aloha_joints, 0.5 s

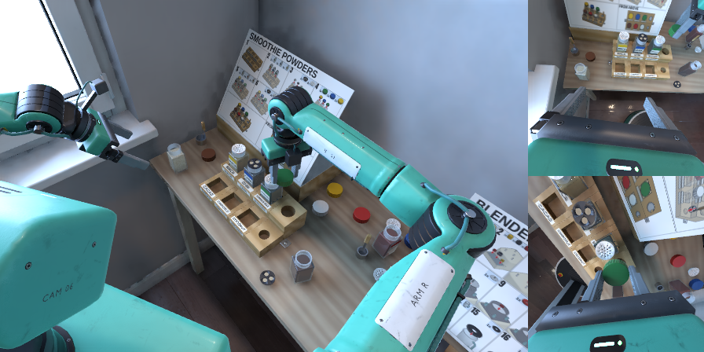R joints 89 25 -84 91 -91 96 -158, 614 -75 988, -1 -1 -100, 69 -73 0, 47. L joints 130 76 -122 135 -94 53 -155, 490 262 1066, 50 -37 -79, -60 -80 0, 110. Torso joints 611. Base. Camera 64 -219 1624, 62 22 -75, 36 -93 2
[2.272, 1.332, -2.128, 2.364, -1.639, 0.930, -2.704, 1.00, 1.547, 0.440, -1.469, 1.587, -1.591, 1.667, -2.752, 0.42, 0.611, 0.000, 0.000, 0.000]

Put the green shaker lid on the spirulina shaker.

[2.272, 1.331, -2.127, 2.364, -1.639, 0.929, -2.703, 1.00, 1.530, 0.344, -1.483, 1.489, -1.616, 1.640, -2.795, 0.40, 0.611, 0.000, 0.000, 0.000]
